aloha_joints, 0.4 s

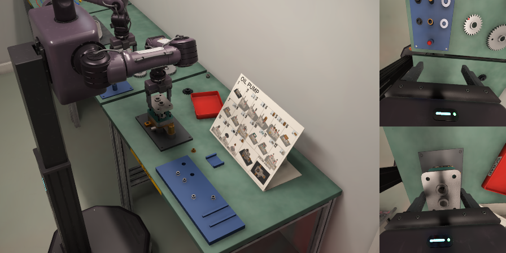R joints 90 7 -112 96 -68 -3 88, 393 24 116, 0 0 -100, 100 2 0, 84. L joints 100 80 -114 119 -77 -5 38, 371 355 171, 0 0 -100, 100 1 0, 98. Torso joints 894. Base. Camera -247 -1406 1256, 37 68 -63, 87 -49 0
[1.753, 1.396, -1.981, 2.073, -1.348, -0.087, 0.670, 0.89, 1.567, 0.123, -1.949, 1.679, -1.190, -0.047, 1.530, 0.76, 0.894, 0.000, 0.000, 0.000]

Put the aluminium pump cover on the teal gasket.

[1.753, 1.396, -1.981, 2.074, -1.348, -0.088, 0.670, 0.89, 1.549, 0.119, -1.963, 1.662, -1.175, -0.061, 1.518, 0.67, 0.895, 0.000, 0.000, 0.000]
